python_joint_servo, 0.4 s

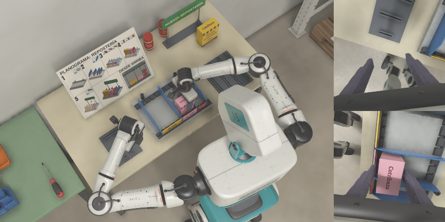R joints 98 5 -102 78 -80 81 152, 471 26 124, 0 0 -100, 99 17 0, 66. L joints 86 76 -73 125 -83 102 -95, 350 328 192, 0 0 -100, 58 -81 0, 80. Torso joints 405. Base. Camera -216 402 1852, 36 -15 -92, -44 -90 -3
right.servo_j([1.709, 0.088, -1.783, 1.366, -1.393, 1.407, 2.652])
right.gripper.move(0.066)
left.servo_j([1.499, 1.327, -1.271, 2.178, -1.453, 1.772, -1.658])
left.gripper.move(0.080)
torso.move(0.405)
base.move(0.000, 0.000, 0.000)

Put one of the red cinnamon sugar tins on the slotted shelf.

right.servo_j([1.770, 0.100, -1.737, 1.364, -1.347, 1.471, 2.622])
right.gripper.move(0.067)
left.servo_j([1.498, 1.330, -1.271, 2.180, -1.452, 1.772, -1.658])
